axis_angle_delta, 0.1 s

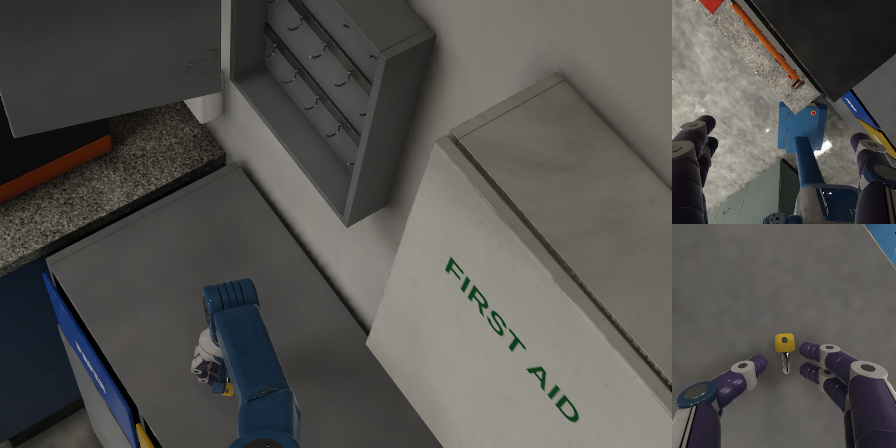R 416 -432 33, -5 -1 -100, -5 100 -1, 30, tips 0 -24 145, 12 23 146, -12 23 147. L 549 225 482, 0 0 -100, 0 -100 0, 126, tips 0 75 145, 12 -74 147, -12 -74 147. Camera -137 -540 1502, 51 -1 -86, 17 -98 11

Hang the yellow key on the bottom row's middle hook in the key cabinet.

right position: -0.1 0.1 -0.6; rotation: 0.57 -0.79 0.23 0.5; gripper: 3.0; thumb: 0.0 0.0 0.0; index: 0.0 0.0 0.0; middle: 0.0 0.1 -0.1
left position: 0.0 0.0 0.0; rotation: -0.07 -1.00 -0.01 0.1
